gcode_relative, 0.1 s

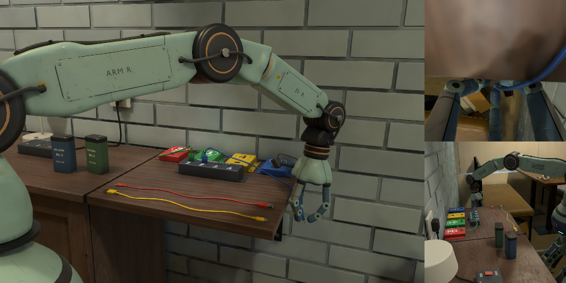R 440 -444 750, -11 11 -99, 77 -62 -15, 19, tips 0 -18 147, 15 8 146, -15 9 146. Base. Camera -418 -411 1159, 94 22 -26, 23 -97 1

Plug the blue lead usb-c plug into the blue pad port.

G91 G1 X0.0 Y0.0 Z0.0 A0.0 B0.0 C0.0 S18.8
